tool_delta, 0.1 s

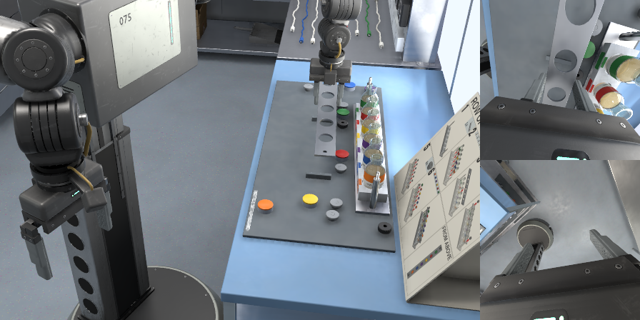R -240 596 629, 0 100 0, -54 0 -84, 110. L 246 822 1452, 1 100 5, 99 0 -14, 52. Base. Camera 915, 0 58 82, 100 0 0

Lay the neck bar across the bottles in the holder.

R500501501 L475525461500499500491 B500500500
